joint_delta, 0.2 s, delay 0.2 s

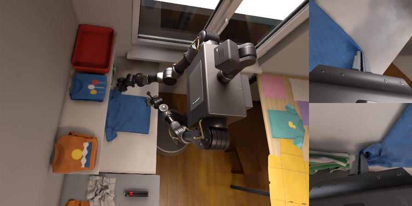R joints 14 -7 8 56 2 -35 149, 592 -224 27, 57 4 -82, -30 94 -17, 4. L joints 5 -7 -63 63 2 -38 4, 314 -159 18, 30 -47 -83, -85 -53 0, 3. Torso joints 944. Base. Camera 443 387 1434, -12 -34 -93, -99 -4 14

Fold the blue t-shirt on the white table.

R478491498555502489494496 L494513502538498481500502 B500500500
